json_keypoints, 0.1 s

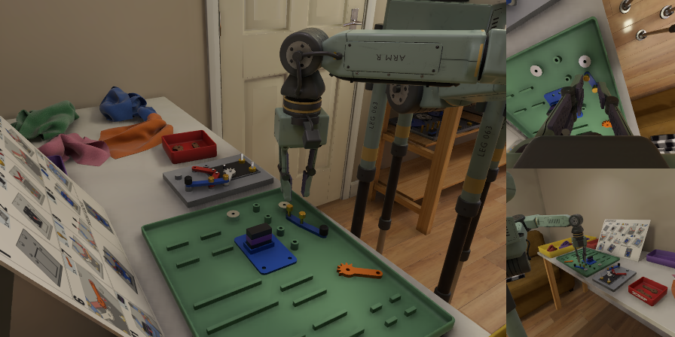R 581 -80 77, 0 -1 -100, -74 68 -1, 24. Camera 1118 265 436, -68 -57 -45, -64 76 1
{"arm": {"points": [580.1, -79.2, 197.4, 596.9, -94.8, 77.5, 564.3, -64.9, 77.2]}}

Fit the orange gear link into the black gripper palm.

{"arm": {"points": [596.0, -26.5, 198.3, 616.3, -33.7, 78.2, 574.7, -18.5, 78.5]}}
